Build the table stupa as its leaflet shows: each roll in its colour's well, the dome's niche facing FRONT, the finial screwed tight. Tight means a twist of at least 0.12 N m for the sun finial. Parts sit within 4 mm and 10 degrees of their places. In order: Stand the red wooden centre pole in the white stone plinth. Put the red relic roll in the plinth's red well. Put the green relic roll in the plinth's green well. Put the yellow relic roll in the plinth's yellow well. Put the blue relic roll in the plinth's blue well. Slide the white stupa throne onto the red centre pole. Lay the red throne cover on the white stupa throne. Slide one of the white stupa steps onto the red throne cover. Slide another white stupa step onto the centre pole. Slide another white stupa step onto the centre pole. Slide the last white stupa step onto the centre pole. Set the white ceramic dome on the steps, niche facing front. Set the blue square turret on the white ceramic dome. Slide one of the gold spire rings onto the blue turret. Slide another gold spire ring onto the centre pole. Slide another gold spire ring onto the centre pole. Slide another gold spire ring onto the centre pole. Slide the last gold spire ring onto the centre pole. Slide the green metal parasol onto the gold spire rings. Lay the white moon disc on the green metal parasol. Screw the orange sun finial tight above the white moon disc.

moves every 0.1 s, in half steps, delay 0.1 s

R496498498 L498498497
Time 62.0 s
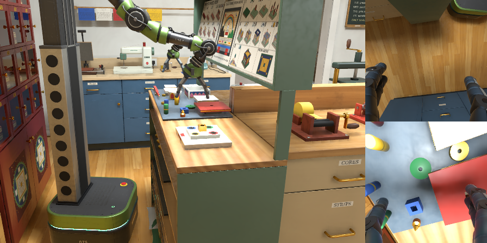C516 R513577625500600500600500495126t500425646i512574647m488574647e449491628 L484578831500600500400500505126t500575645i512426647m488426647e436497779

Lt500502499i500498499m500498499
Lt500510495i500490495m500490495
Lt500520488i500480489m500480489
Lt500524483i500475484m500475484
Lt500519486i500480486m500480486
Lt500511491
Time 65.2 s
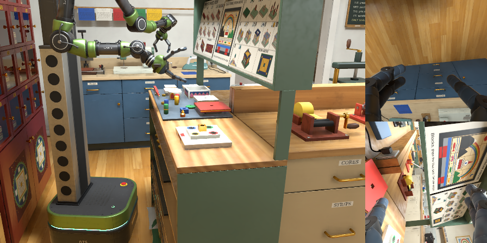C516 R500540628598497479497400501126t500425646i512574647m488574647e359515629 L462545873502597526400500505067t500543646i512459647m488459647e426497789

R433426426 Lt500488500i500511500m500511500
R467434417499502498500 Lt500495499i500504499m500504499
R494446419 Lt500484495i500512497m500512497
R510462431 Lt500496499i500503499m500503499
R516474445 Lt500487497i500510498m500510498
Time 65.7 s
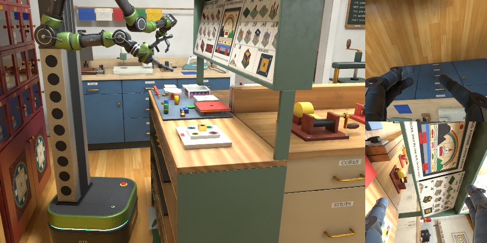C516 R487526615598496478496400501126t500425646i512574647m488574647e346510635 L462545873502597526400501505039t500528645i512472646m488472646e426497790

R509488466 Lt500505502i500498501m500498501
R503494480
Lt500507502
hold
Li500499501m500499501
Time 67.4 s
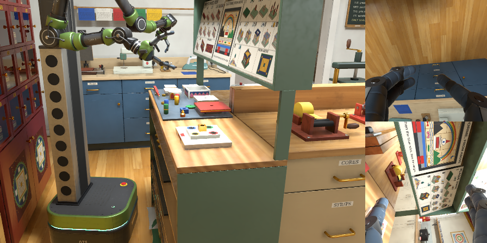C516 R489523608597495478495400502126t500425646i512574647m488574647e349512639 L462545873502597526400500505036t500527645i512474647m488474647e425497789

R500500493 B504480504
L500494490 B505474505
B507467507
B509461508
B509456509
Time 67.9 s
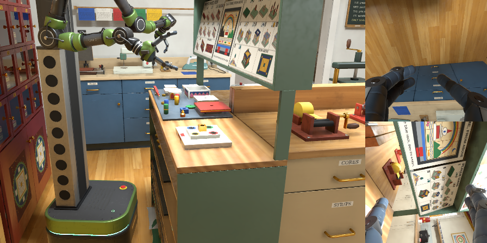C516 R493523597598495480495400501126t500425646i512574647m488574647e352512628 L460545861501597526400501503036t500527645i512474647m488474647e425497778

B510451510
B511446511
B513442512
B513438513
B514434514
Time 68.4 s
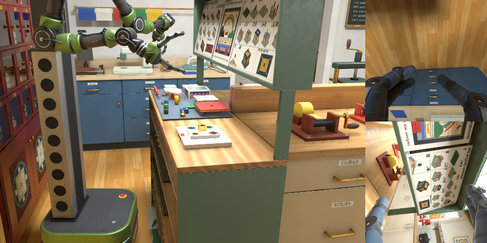C516 R501523573599495484495400501126t500425646i512574647m488574647e359512600 L458545836500597526400501499036t500527645i512474647m488474647e427497753

B515431514
B515430514
B515429515
B515428515
B516428515
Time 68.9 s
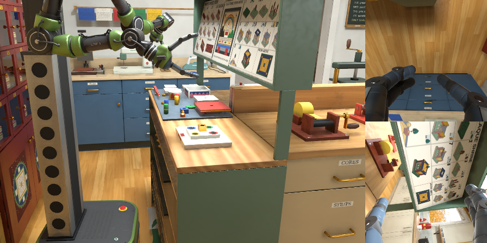C516 R514523543599495489495400501126t500425646i512574647m488574647e370512563 L456545803499597526400500493036t500527645i512474647m488474647e430497719

B515428515
B515429515
B515431514
B515434513
B513437513
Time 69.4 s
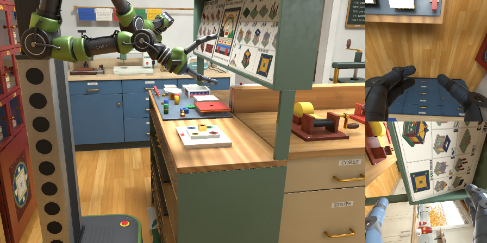C516 R527523516600495494495400501126t500425646i512574647m488574647e384512524 L457545773497597526401501489036t500527645i512474647m488474647e434497684

B512441512
B512445511
B511450511
B509455510
B508460508
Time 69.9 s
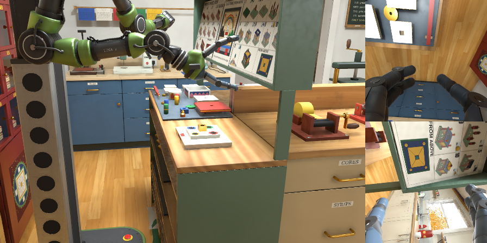C516 R541523490600495499495400500126t500425646i512574647m488574647e397512494 L458544743496596526401500484036t500527645i512474647m488474647e440497656

B507466507
B506472506
B504479504
B503485503
B502492502
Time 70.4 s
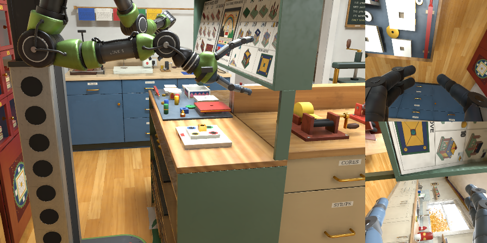C516 R548523478600495501495400500126t500425646i512574647m488574647e404512478 L460544729496596526402500482036t500527645i512474647m488474647e443497641

hold
hold
hold
hold
hold
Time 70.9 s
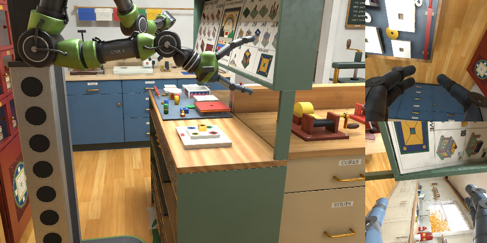C516 R548523478600495501495400501126t500425646i512574647m488574647e405512476 L459545729496597526402500481036t500527645i512474647m488474647e444497639

hold
hold
hold
hold
hold
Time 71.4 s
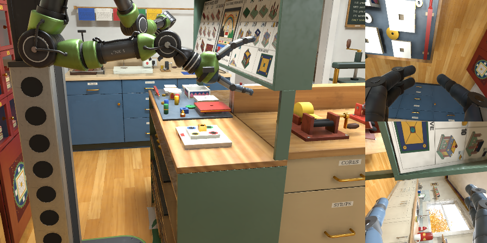C516 R548523477600495501495400500126t500425646i512574647m488574647e405512476 L460545729496597526402500481036t500527645i512474647m488474647e444497639

R498506497e500508500 L498504497e500508500
R499520496e500520500 L499516496e500520500
R499536496e500536500 L499534496e500536500
R499552496e502548499 L500550497e500546500
R499564498e500554500 L499564498e500552500
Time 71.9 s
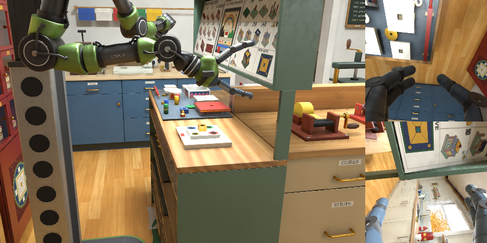C516 R548527477600495501495400500126t500425646i512574647m488574647e405514476 L460549729496597526402500481036t500527645i512474647m488474647e444500639

R499562498e500554500 L499560498e500554500
R499558498e500554500 L498556497e500554500
R498552497e500554500 L498550497e500554500
R498554497e500554500 L498552497e500554500
R498554497e500554500 L498552497e501554502
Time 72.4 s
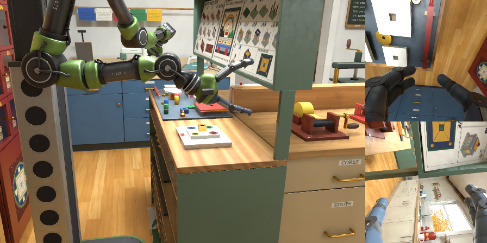C516 R548540478600495501495400500126t500425646i512574647m488574647e405526476 L460561729496597526402501481036t500527645i512474647m488474647e444511639

R498554497e500554500 L499552498e501552502
R499554498e500554500 L499552498e501552502
R499550498e500554500 L499548498e501552502
R499550498e500554500 L498550497e500554500
R498546497e500554500 L498544497e500554500
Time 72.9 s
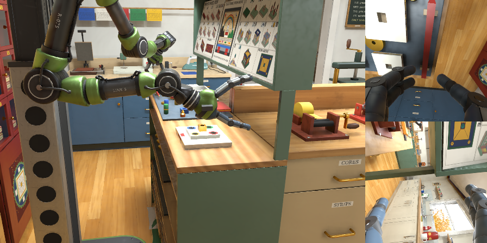C516 R548550478600495501495400500126t500425646i512574647m488574647e405537476 L460572729496597526402500481036t500527645i512474647m488474647e444522639

R498538497e500552500 L498536497e501550502
hold
hold
hold
hold
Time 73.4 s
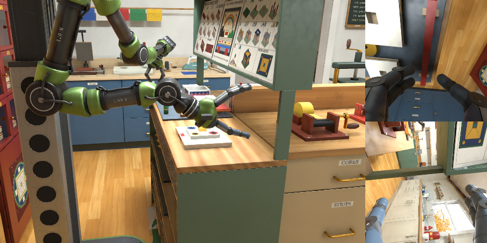C516 R548557478600495501495400500126t500425646i512574647m488574647e405546476 L460578729496597526402500481036t500527645i512474647m488474647e444531639

L499524498
L502548499500502500500
L502562499
L502556499t500496500i500505500m500505500
L500538500
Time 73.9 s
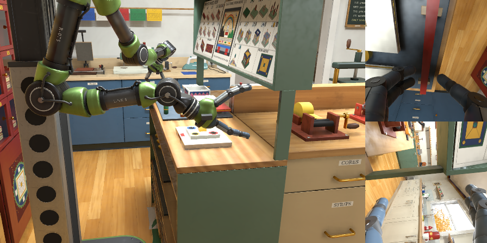C516 R548557478600495501495400500126t500425646i512574647m488574647e405546476 L460586729496597525402500482036t500527645i512474647m488474647e444531639

L499520498t500496500i500505500m500505500
Lt500496500i500506500m500506500
Lt500496500i500505500m500505500
Lt500496500i500506500m500506500
Lt500496501i500506500m500506500
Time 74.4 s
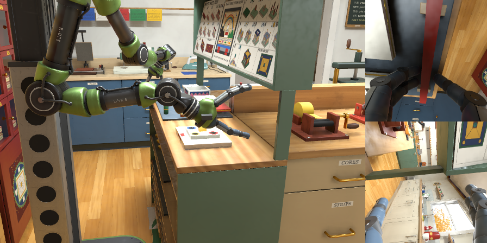C516 R548557478600495501495400500126t500425646i512574647m488574647e405546476 L460590729496597526402500482023t500521645i512481647m488481647e444531639

Lt500496501i500506500m500506500
Lt500495500i500506500m500506500
Lt500494500i500506500m500506500
Lt500499500i500501500m500503500
Lt500487494i500510495m500510495
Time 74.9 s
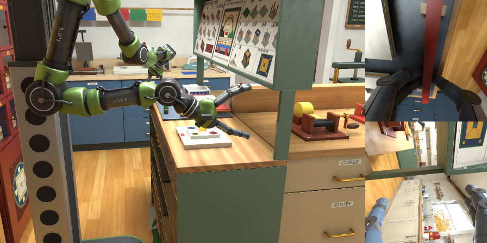C516 R548557478600495501495400500126t500425646i512574647m488574647e405546476 L460590729496597526402500482011t500516646i512488648m488489648e444531639

L499500498t500475486i500519490m500518490
Lt500467480i500526486m500525486
Lt500469481
L499484498t500471482m500526486
L499460498t500471483i500526486
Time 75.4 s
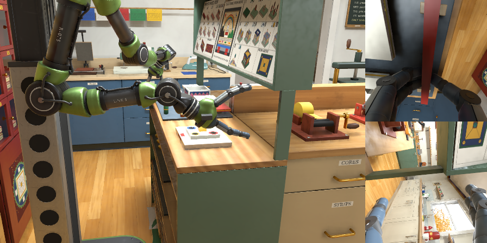C516 R548557478600495501495400500126t500425646i512574647m488574647e405546476 L460590729496597525402500482007t500513644i512489647m488489646e444531639

L499426498503500500500
L499394496507500500500
L501372492514500499500
L501362489522502496500
L509366478532502493500
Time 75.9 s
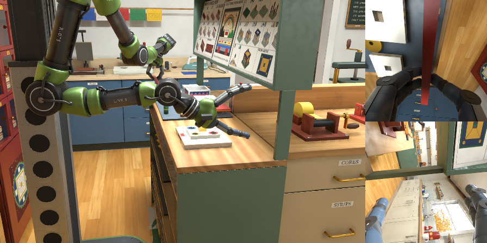C516 R548557478600495501495400500126t500425646i512574647m488574647e405546476 L460572729496595531402502482007t500513644i512489647m488489646e444532638

L522376463540502492500
L535394450544502489500
L546414442546504485500
L551432435547504482500
L555448430544504479500
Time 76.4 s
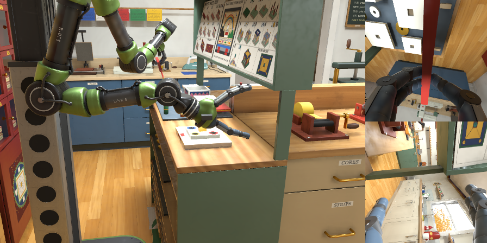C516 R548557477600495501495400500126t500425646i512574647m488574647e405546476 L467549721505582557402515487007t500513644i512489647m488489646e443539627

L555458427542504476500
L557464426539506472500
L560468427537506469500
L560472424536508468500
L560476424533508464500
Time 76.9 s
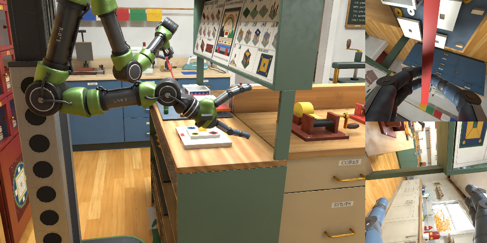C516 R548557477600495501495400500126t500425646i512574647m488574647e405546476 L479540707521560577407536497007t500513644i512489647m488489646e439547610

L557478423531508461500t500472484
L556482422530508460500
L555486420526510458500
L552490420523510457500
L549492419520512457500
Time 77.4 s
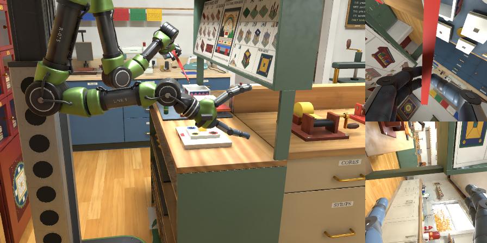C516 R548557477600495501495400500126t500425646i512574647m488574647e405546476 L492535691539534586420559512007t500513644i512489647m488489646e430551594

L546494419517512454500
L544496419515514453500
L542498417511514451500
L540500414507514454500
L535504410505514454500
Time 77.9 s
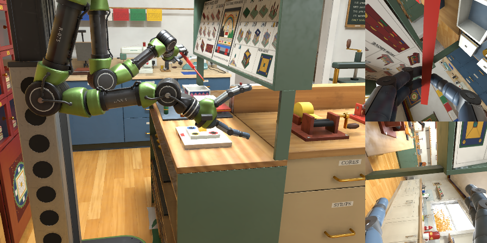C516 R548557477600495501495400500126t500425646i512574647m488574647e405546476 L502534674553509584445580526007t500513644i512489647m488489646e417552583

L529508410502516453500
L526510409499516453500
L523512409496516452500
L519514407492518453500
L515518408490518455500
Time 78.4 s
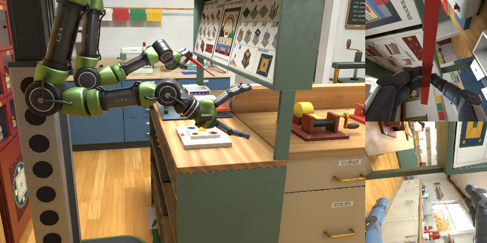C516 R548557477600495501495400500126t500425646i512574647m488574647e405546476 L508535654561490579478593529007t500513644i512489647m488489646e402550578

L508518426492516463500t500473485i500527485m500527485
L503512455495510476500
L500506480497506490500
hold
hold
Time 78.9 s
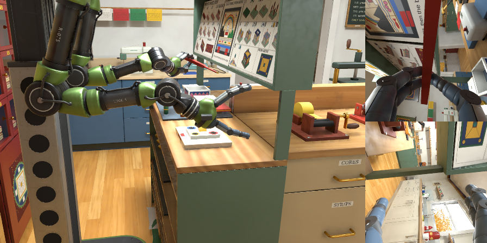C516 R548557477600495501495400500126t500425646i512574647m488574647e405546476 L510538643564481574499597525007t500513644i512489646m488489646e392548578

hold
hold
hold
L498500501
L500500503
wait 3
L498508471495506486500
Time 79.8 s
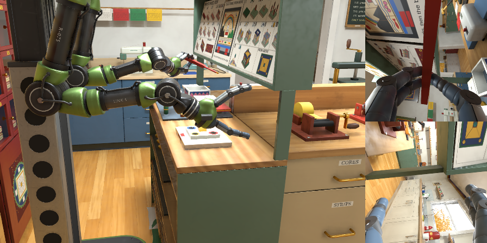C516 R548557477600495501495400500126t500425646i512574647m488574647e405546476 L510538643564481574499597525007t500513644i512489646m488489646e392548578

L499516443488512474500
L499522420482518463500
L501524413480520460500
L500526412475520461500
L499528413474522462500
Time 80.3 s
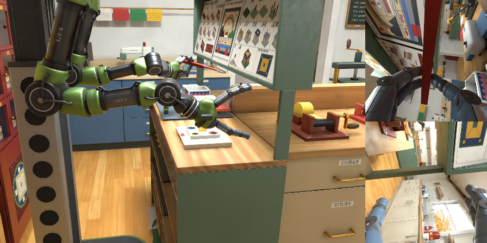C516 R548557477600495501495400500126t500425646i512574647m488574647e405546476 L510541632566476571518597516007t500513644i512489646m488489646e384545581

L499528413472522466500
L499526413470524468500
L499526413470524470500
L500526414468524472500
L500524414466524473500
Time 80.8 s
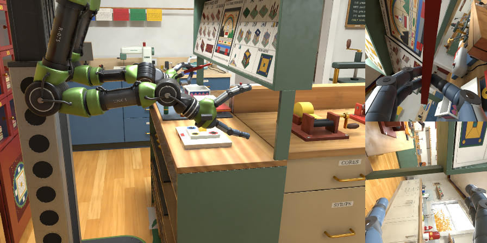C516 R548557477600495501495400500126t500425646i512574647m488574647e405546476 L510546615570474566540591494007t500513644i512489646m488489646e378542591

L500524414463524475500
L500522414463526478500t500473486m500528484
L501520416463526481500
L502520418462526484500
L505520418462526486500
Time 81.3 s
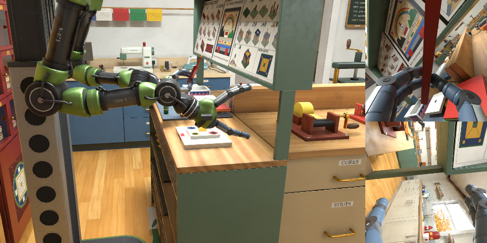C516 R548557477600495501495400500126t500425646i512574647m488574647e405546476 L510552595577477559552576461007t500513644i512489646m488489646e378541601

L506520420460528488500
L506518420461528489500
L506516420461528492500
L506514420461528495500
L507514417460530498500
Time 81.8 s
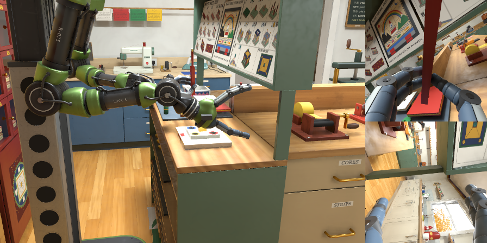C516 R548557477600495501495400500126t500425646i512574647m488574647e405546476 L511556578586486549548556432007t500514644i512489646m488489646e382541608

L507514414459530499500
L509514403460530500500
L512514390462530504500
L512516377466528506500
L513518369472524506500
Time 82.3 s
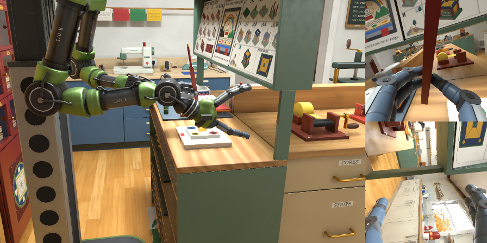C516 R548557477600495501495400500126t500425646i512574647m488574647e405546476 L513560559595498532531533411007t500514644i512489646m488489646e388543610

L512522375481516505500
L514524386490510503500
L510526411
L507522434
L502514460
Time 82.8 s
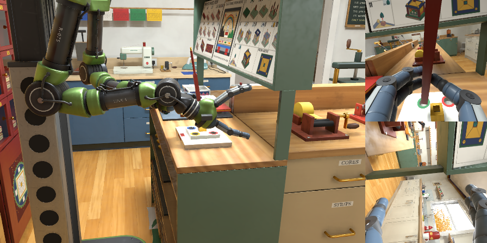C516 R548557477600495501495400500126t500425646i512574647m488574647e405546476 L515564535598504522520521404007t500514644i512489646m488489646e403549604

hold
hold
hold
hold
L500500503500498500500
L501500504502494499500t500474487i500527484
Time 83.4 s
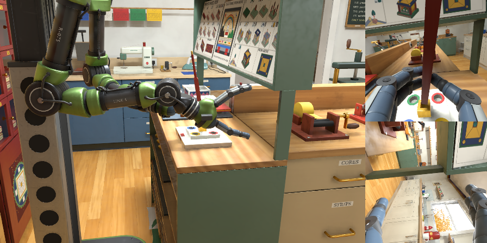C516 R548557477600495501495400500126t500425646i512574647m488574647e405546476 L516566529598505521520521404007t500514644i512489646m488489646e406550602

L501502504503492498500
L500506503
L498508501
L498510501500498500500
L498510501t500472485i500526485
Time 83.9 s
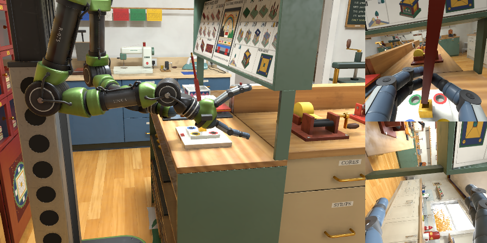C516 R548557477600495501495400500126t500425646i512574647m488574647e405546476 L516567529597503525523522405007t500514645i512490646m488490646e407550601

L497506500
L495504496
L492502493
L494502492497500500500
L496500495496500501500
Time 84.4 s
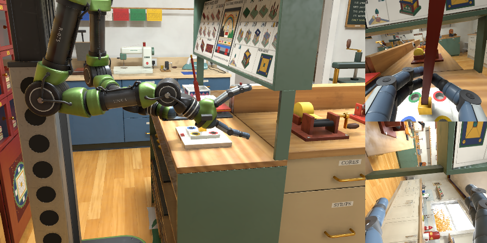C516 R548557477600495501495400500126t500425646i512574647m488574647e405546476 L516569529597504525524522405007t500514645i512490646m488490646e408550601

L500500500491500505500
L502500506487500510500
L505502509484500512500
L504502512483500511500
L506502511483500511500
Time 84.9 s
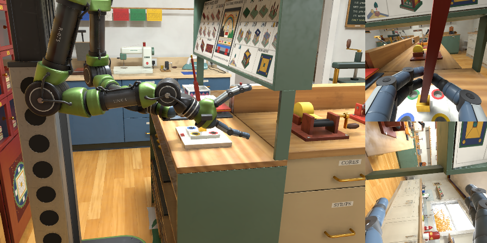C516 R548557477600495501495400500126t500425646i512574647m488574647e405546476 L516569529596508525523518404007t500514645i512490645m488490646e408550601

L506502511483500511500
L506504511485500509500
L506508511485500509500
L506510511486500508500
L506512511489500509500
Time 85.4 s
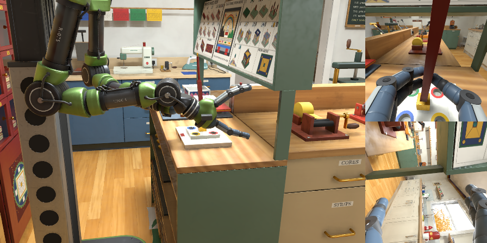C516 R548557477600495501495400500126t500425646i512574647m488574647e405546476 L517570531595519523522508403007t500514645i512490645m488490646e406550602

L505512509490500507500
L505514506
L504514505495500504500
L502514503
L500514503i500525487m500527484
